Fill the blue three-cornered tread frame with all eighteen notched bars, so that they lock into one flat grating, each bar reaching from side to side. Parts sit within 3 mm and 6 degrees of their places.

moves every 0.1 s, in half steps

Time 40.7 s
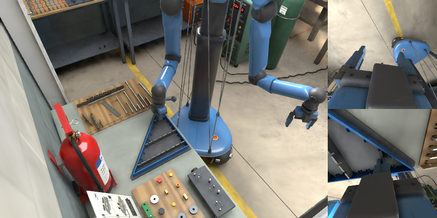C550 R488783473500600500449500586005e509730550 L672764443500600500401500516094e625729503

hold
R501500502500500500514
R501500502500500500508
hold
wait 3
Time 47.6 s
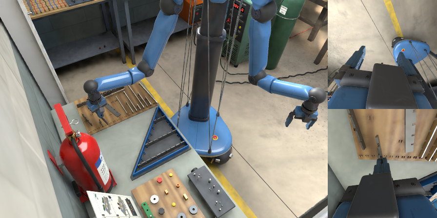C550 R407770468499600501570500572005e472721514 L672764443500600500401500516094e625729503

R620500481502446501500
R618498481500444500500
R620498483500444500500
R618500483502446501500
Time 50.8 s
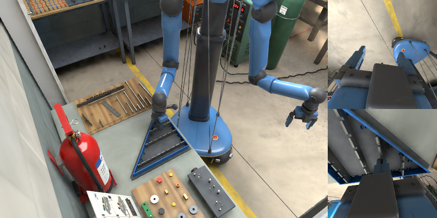C550 R489782456500600500449500586005e505731534 L672764443500600500401500516094e625729503

R500514500
R500510500
R500506500
hold
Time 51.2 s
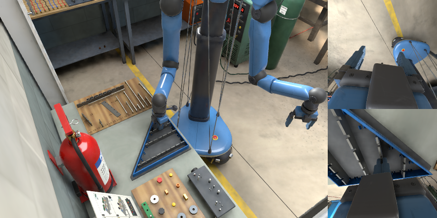C550 R489783456500600500449500586005e505731534 L672764443500600500401500516094e625729503

hold
R500504500500500500514
R500504500500500500508
hold
hold
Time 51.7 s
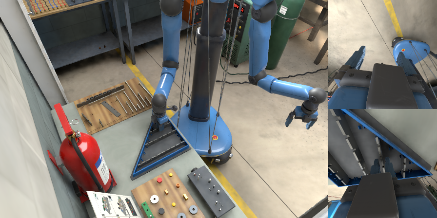C550 R489784456500600500449500586019e505731534 L672764443500600500401500516094e625729503

hold
hold
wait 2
R500492500
R499482502
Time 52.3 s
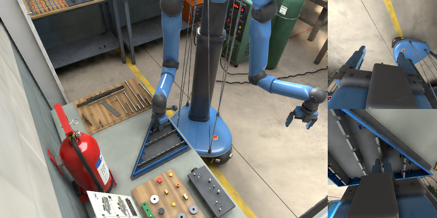C550 R489783456500600500449500586013e505731534 L672764443500600500401500516094e625729503

R496466501500502500500
R486456504500506500500
R461460505500514500500
R433472509500522500500
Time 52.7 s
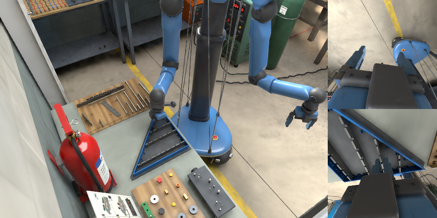C550 R485775457500600500454500589013e505731533 L672764443500600500401500516094e625729503

R406486514500532500500
R389494517502540501500
R382498519502542501500
R378500518500542500500
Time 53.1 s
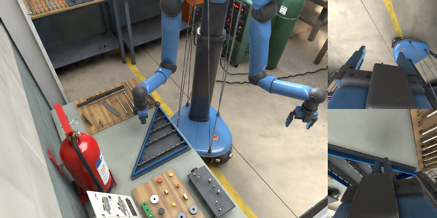C550 R462773460501600500480500598013e501730529 L672764443500600500401500516094e625729503

R377500520499544502500
R377500520501544502500
R377502522501542502500
R377502520501542502500
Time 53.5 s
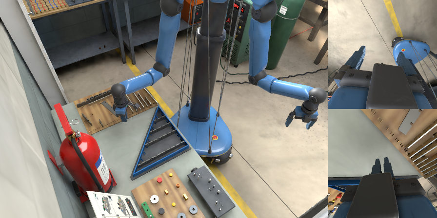C550 R435773465501600500513500599013e490728521 L672764443500600500401500516094e625729503

R378500518499544502500
R378498518500544500500
R378498518500542500500
R378498518501542502500
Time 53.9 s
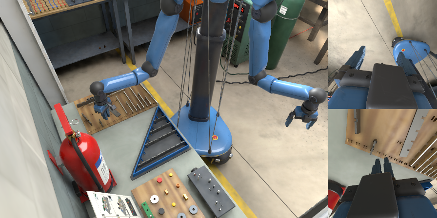C550 R412773468501600500541500591013e473722515 L672764443500600500401500516094e625729503

R380500519501542502500
R384500518499540502500
R404504515499534502500
R430508511499526502500
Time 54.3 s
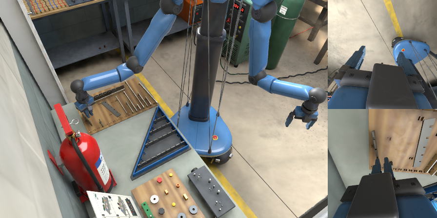C550 R384774473501600500569499573013e454710510 L672764443500600500401500516094e625729503

R461512505499514502500
R485512502499506502500
R498510499
R500506500
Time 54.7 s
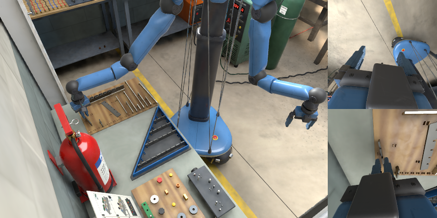C550 R379776474501600500574500568013e449706510 L672764443500600500401500516094e625729503

hold
R500502500
hold
hold
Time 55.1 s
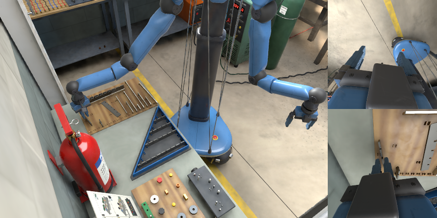C550 R379777474500600500574500568013e449706510 L672764443500600500401500516094e625729503

R500504500
R500512500
R500522500
R500526500
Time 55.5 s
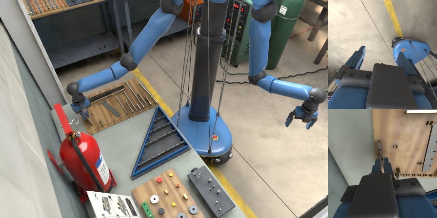C550 R379780474500600500573500568013e449705509 L672764443500600500401500516094e625729503

R500520500
R500512500
hold
hold
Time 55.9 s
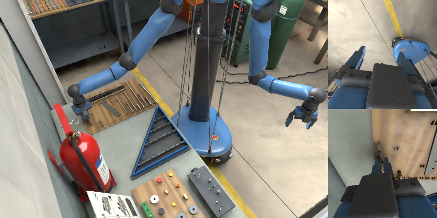C550 R379783474500600500573500568013e448704509 L672764443500600500401500516094e625729503

hold
R500500500500500500487
hold
hold
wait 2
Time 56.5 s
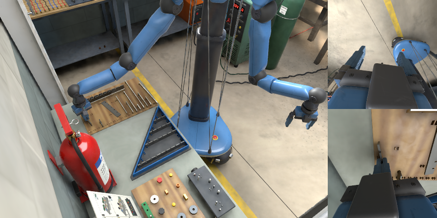C550 R379783474500600500573500568005e448704509 L672764443500600500401500516094e625729503

hold
R500494500
R500488500
R502474501
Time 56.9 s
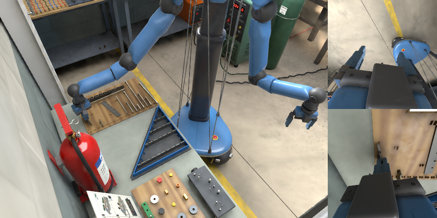C550 R379782474500600500573500568004e448704509 L672764443500600500401500516094e625729503

R502458501
R499456502
R499466502
R500480500
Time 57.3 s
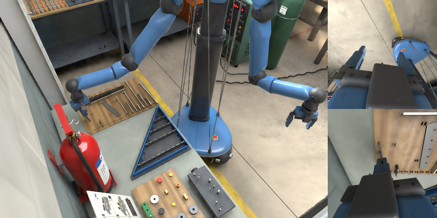C550 R379773474500600500573500568004e450706510 L672764443500600500401500516094e625729503

R500492500
hold
hold
R508494500500498500500
R520488497500494500500
